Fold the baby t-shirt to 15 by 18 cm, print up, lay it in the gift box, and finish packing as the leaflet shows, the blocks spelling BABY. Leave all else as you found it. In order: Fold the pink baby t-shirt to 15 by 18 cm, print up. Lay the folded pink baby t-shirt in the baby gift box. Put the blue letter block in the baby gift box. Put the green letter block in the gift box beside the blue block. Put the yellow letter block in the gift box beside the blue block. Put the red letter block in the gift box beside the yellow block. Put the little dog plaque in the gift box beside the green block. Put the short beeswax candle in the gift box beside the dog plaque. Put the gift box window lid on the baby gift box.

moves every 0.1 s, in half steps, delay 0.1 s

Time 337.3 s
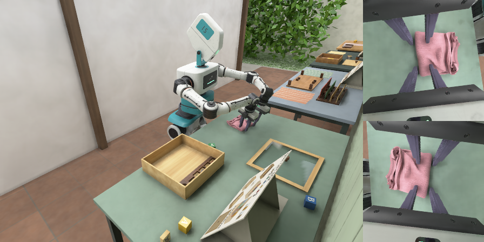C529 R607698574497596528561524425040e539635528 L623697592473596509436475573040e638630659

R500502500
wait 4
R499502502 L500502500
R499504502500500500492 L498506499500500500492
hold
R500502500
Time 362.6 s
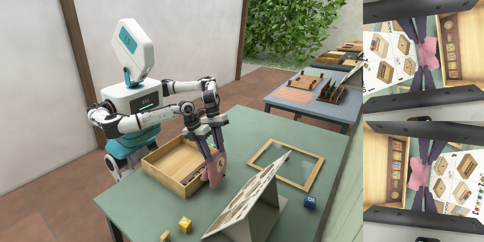C529 R527657440540590483565459436007e428605431 L541657459520591463432540561007e539606556

R462512533 L462514533499500498500
R462512533498500499500 L462514533
R465516532 L463516531500500500500
R465518532 L464516534
R463520531 L464516534
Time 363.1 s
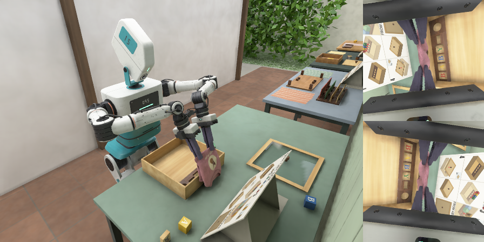C529 R517661450541589481564457437007e422604428 L531662469521590461433542561007e542606564

R463520531 L464516534
R461518531 L462518533
R461516529e485496494 L463518531e503498513
R469514525 L469514525
R478510519 L478510519
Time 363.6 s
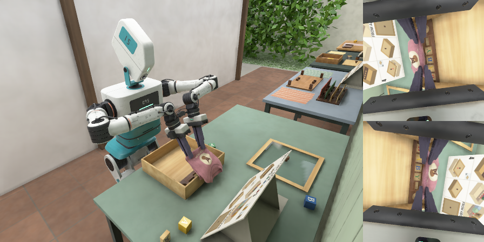C529 R507665458541589481564457437007e418605426 L521666477521590461433542561007e543607567

R489506510 L491506512
L497502503
hold
hold
hold
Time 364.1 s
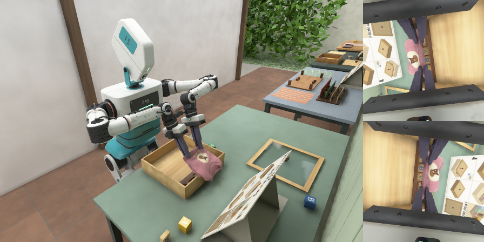C529 R506666459541589481565457437007e418605426 L519667479521590462433542561007e543607568

hold
hold
hold
R497504505 L495504505
R491508510502500501500 L489508510502500501500
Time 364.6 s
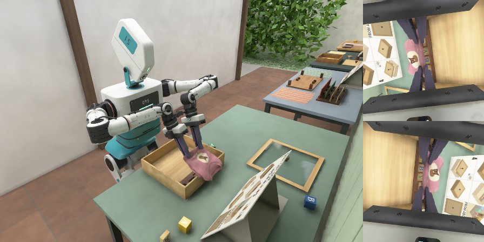C529 R505666459541589481565457437007e418605426 L519667479521590462433542561007e543607568

R486514515503500503500 L484512514501500502500
R481518518503500503500 L479516517503502503500
R477520523503500503500 L478518519503500503500
R477518523503500505500 L476520519503500503500
R480518521503500505500 L478520521503500503500
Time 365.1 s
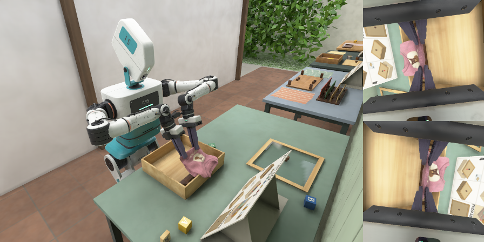C529 R500671465538591484566461435007e418607426 L513672484519591464432538562007e543609568

R480518521503500503500 L480520521503500505500
R478520521503500503500 L478518519503500505500
R478520521503500503500 L476518519503500503500
R478520521505498505500 L476518519505500503500
R476520519506500508500 L476518520507502506500
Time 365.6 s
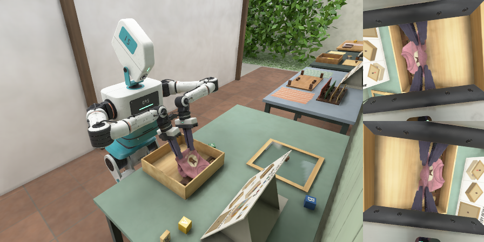C529 R494677471535593487567466434007e418609425 L507677489515593467430534563007e544611568

R476520519506500508500 L476520520506502508500e500504500
R476518520507500506500 L478520521506500508500e500504500
R476518520509500506500 L478520521506500508500e500508500
R476520520508500508500 L476520520508500508500
R478520521506500508500e504506501 L476520520508500508500
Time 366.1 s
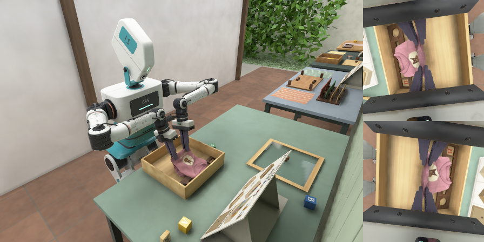C529 R487682476528596494569476432007e418612425 L500682495508596473429524566007e544613568

R478520521506500508500e504506501 L476520520506500508500
R478520521508500508500e499508498 L476522520506500508500
R478520519509498506500 L478522521506500508500
R478518519507500506500 L478520519507500506500
R476520520506500508500 L478520519507500506500
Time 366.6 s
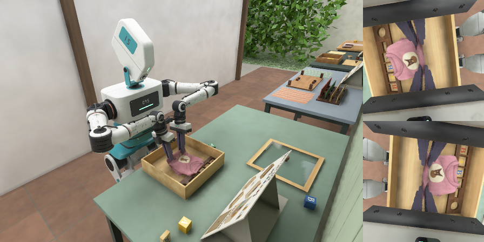C529 R481688482522598500570485431007e418615425 L494688501502598479427515567007e544617568

R473520522506500508500 L476520520508500508500
R475520522507500506500 L475520522506500508500
R478518521507500506500 L478518519505500505500
R481516518505500505500 L483514518505500505500
R484512514505500505500 L486512515505500505500
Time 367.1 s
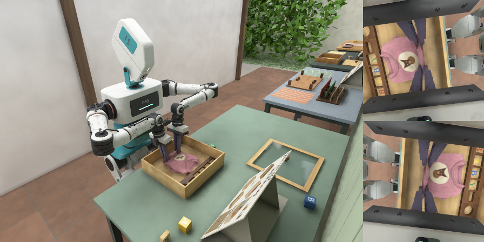C529 R475693488516599505571492430007e418619425 L488693506496599485427507568007e544620568

R487510511 L489510511
L492506508503500503500
hold
hold
hold
hold
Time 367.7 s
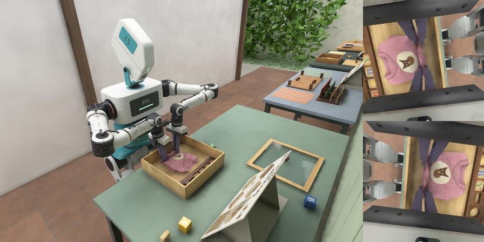C529 R473694489515599507571494430007e418619424 L486694508494599486426505568007e544621568

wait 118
R500502500501500502509 L500502500500500500509
L499502502502500501500
R500500500503500503515 L498502501505500503515
R500498500507500506500 L498500501506500508500
R498500499510500509500 L500498500508498510500
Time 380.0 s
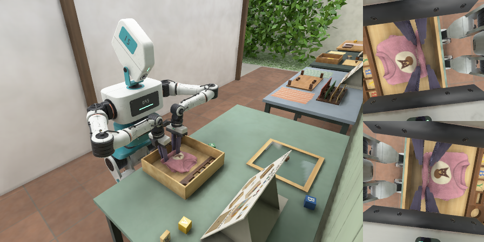C529 R473694489511599511571500430022e418620424 L486694508490599490426500567022e544621567

R498498501510500511500 L500498500508498508500
R498498501510500511500 L498498501508500508500
R498498501510500509500 L495498503510500511500
R497498503508500508500 L495498503510500511500
R492500506508500508500 L490500506508500510500
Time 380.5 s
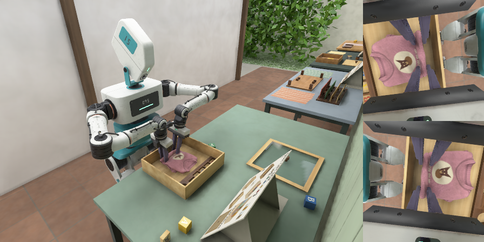C529 R472694490502598519571512430022e417622424 L485693509482598498426488567022e544623567

R489500510508500508500 L489500510508500508500
R490494508507500506500 L492492508507500506500e501492498
R493486504503500503500e500490500 L492484506
R498476501 L497478503
R503472497498500499490 L502472501499500498490
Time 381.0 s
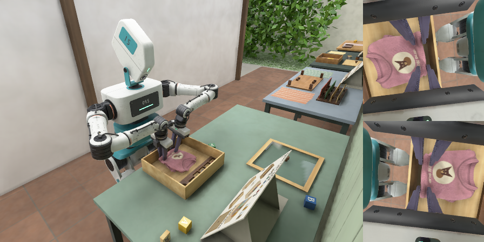C529 R470691491498597523570518431022e416621424 L483690511477597502427482566022e544621567

R503476488494500498490 L513476499499500496485
R501480480492498498485 L523480500500500494500
R501482473492498500500 L527482499500500492500
R503482472492498500500 L527484499500500492500
R503482472492498500500 L527484501498500491500
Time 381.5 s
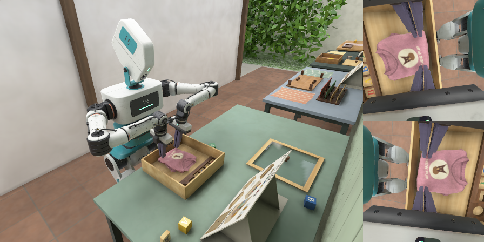C529 R471685486499599517571513431004e415616424 L489684511483599501426487566005e544617568

R503484474492498498500 L526484503499502489500
R501484473490498497500 L529482501501502490500
R501482473490498499500 L529482500500500492500
R503482474490498499500 L529482501500500492500
R505484474490498499500 L529482501501500490500
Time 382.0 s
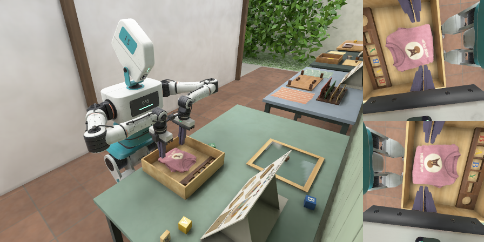C529 R471680478500600508573506432004e414612423 L497679511492600500426494567005e544613571

R501484473492498500500 L527482501501500490500
R501484473492498498500 L525484500498500491500
R502488478492498498500 L522486502500500494500
R502492486 L516490502499500496500
R502496492498500501500
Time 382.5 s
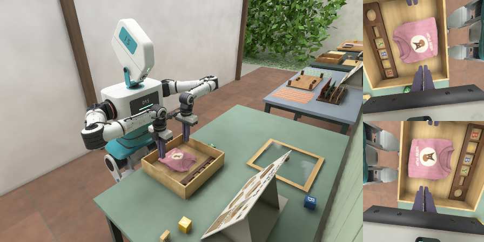C529 R472676472501600502574500433004e412609423 L503675511499600500426499567005e544610572

L502500501501502498500
hold
hold
R503504497501500498505 L507504496500498500505
R506508493 L515508492
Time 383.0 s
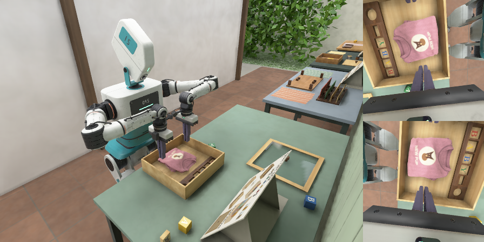C529 R472677471501600501574500433004e413609423 L504675511500600500426500567005e544610572

R509512490 L522514487
R512516487 L528518487
R512518485498498499500e502500501 L531518485
R512518485 L529518483500498500500
R512520487 L527520483
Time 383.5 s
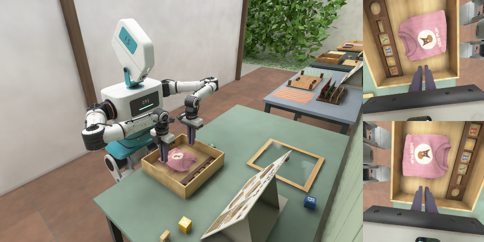C529 R475681468501600500574499433009e413611423 L511680507499600500425499566009e545613572

R512522487 L527522484
R509524490 L522526489e501506502
R506528493 L512532493
R503534495 L507536496
R503538497 L502540499
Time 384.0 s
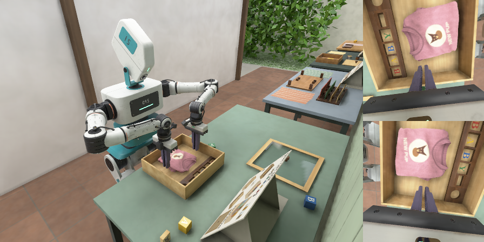C529 R477688465501600500574499433009e414615423 L516688504499600501425499566009e545616571

R501540498 L502538499
R500538500 L502536499
R500530500 L502530501
R500520500 L500522500
R500510500 L500510500
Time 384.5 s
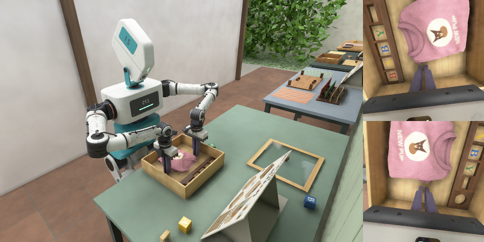C529 R477698465501600500574499433009e414620423 L516697504500600500425500566009e545621571

hold
R500500500
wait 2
R501500502 L499500498
R505500505 L497500495
R510500509 L493500494
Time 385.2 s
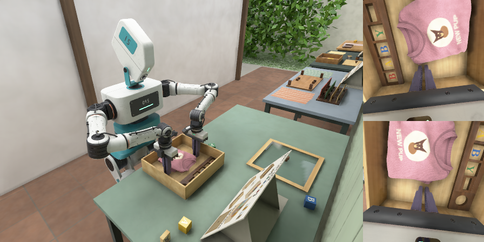C529 R478698465501600500574499433009e415620423 L516697504500600500425500566009e545621571

R511498511 L491500494
R509498513 L492498492
R510500511 L494498492
R510502509 L494500492
R511500511500498500497 L492500492
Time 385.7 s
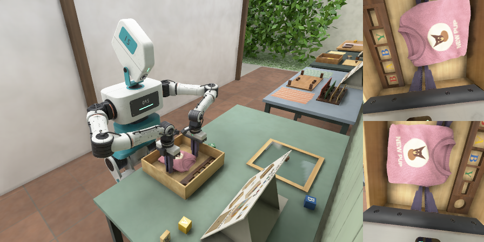C529 R481698468501600500574499433009e419620425 L514697502500600500425500566009e544621568

R511500511 L492500492500500500497
R510500511 L492498492
R508500508501500498507 L493498494
R507500506 L497498497
R503500505 L499500498498500499508
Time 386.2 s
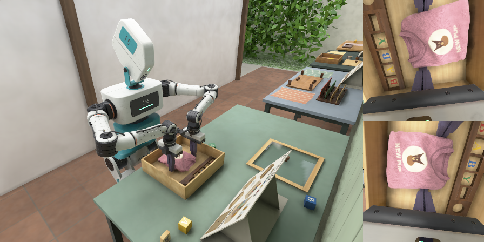C529 R483698471502600500575499434005e422621426 L512697500500600500425500566002e544621566

hold
hold
L500500500500500500497
hold
hold
R494494492501502502500 L505494505
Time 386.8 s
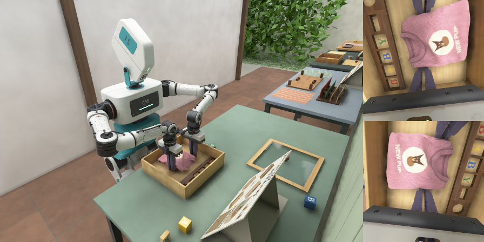C529 R483698471502600501575499434007e422621426 L512697500500600500425500566008e544621566

R487486486 L510484511501498502500
R489464489499506502500e487472494 L510464511501494502508e504476518
R492442492499510502500 L508444508500490500500
R496436493500512500500 L506434508500488500500
R496440491500512500540 L505436505500488500540
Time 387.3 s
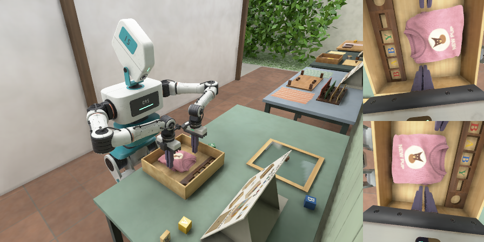C529 R481686468501600501570500429007e418614425 L514685502499600500421499561010e545615570

R497442487500514500540 L505444505502488501540
R496448482499516502540 L506454508502486501529
R497464466499522502540 L513468512500482500500
R499480448500528500540 L520480518500478500500
R498488439500532500525 L521488520500476500500
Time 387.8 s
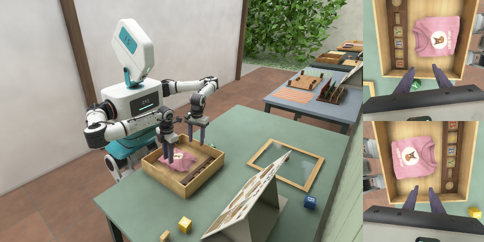C529 R480675460501600501555500417047e413609423 L517674505499600500412499547060e545610574

R498490437500532500500 L520494520502476501500
R498492437498532499500e475492493 L521494520502476501500
R498492437498532501500 L523494521500476500500
R498492437500532500500 L521494520501476498500
R498492437500532500500 L522496518501476498500
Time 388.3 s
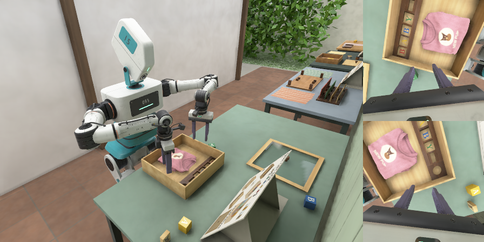C529 R479672442501600501526500404060e406608421 L523672511499600500403499525060e545610581

R496492437498532499500 L524496519500476500500
R498492439498532499500 L523494521500476500500e499492527
R498492439499532502500 L523494521500476500500
R496492437499532502500 L521494520502476501500
R498492437498532499500 L521494520502474501500
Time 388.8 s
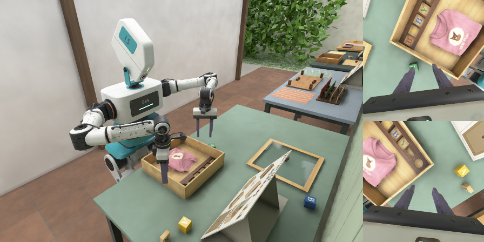C529 R478670424500600500495500400060e403608421 L529671516499600500400499502060e545609588

R498490439498532499500 L520494520500476500500
R498490439498532499500e499490502 L521494520500476500500
R499490442498530499500 L520494518500476500500
R500492452498524499500 L517496515500480500500
R501494465500518500500 L511498511500488500500
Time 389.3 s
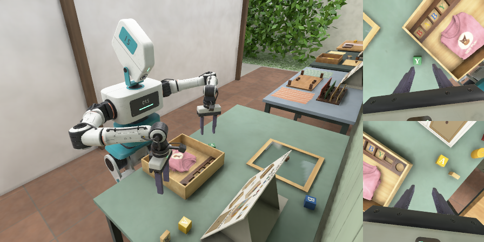C529 R477667408501600500467500406060e403607421 L534669521499600499402499479060e545609594

R501498482500510500500 L507498506500494500500
hold
hold
hold
B500500502
B500500507
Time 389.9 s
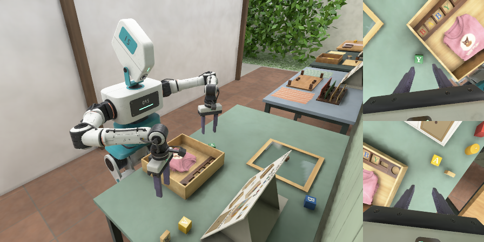C529 R477667406500600500463500407060e404607421 L535669521499600499403499477060e545609595

B500500513
B500500520
L499500502 B500500528
R502500501 B500500535
B500500541
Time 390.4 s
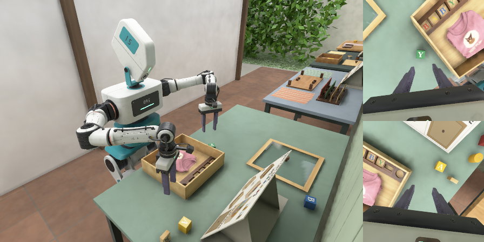C529 R487667410501600500470500405060e415607420 L536669530499600499405499469060e540609606

B500500546
L499500502 B500500552
B500500557
R501500502 B500500562
B500500567
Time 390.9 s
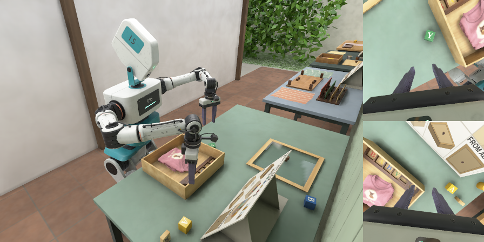C529 R514667427500600500489500401060e442607422 L538669554499600499413499451060e525609631

B500500571
L501500502502498501500 B500500574
B500500576
L500500500500500500500 B500500578
B500500580
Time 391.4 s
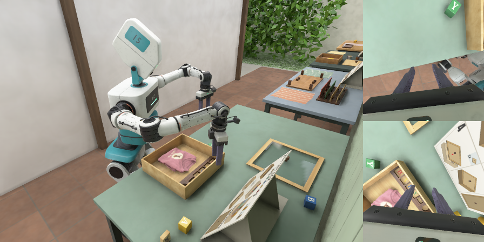C529 R547667463500600500521500402060e478607435 L530669592500600499433499426060e497609658

B500500582
B500500582
B500500581
R500498500 B500500580
B500500579
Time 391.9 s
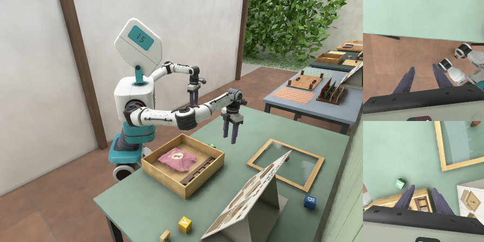C529 R566667503500600500548500412060e511607459 L514669621500600499457499410060e459609677

B500500577
B500500574
B500500570
B500500566
B500500562
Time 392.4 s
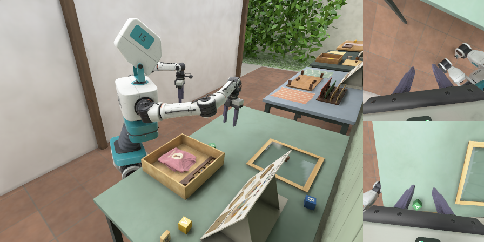C529 R573667547500600500571500430060e532607488 L489669645500600499484499401060e422610683

B500500558
B500500553
R501500498 L501500498 B500500547
B500500540
B500500534
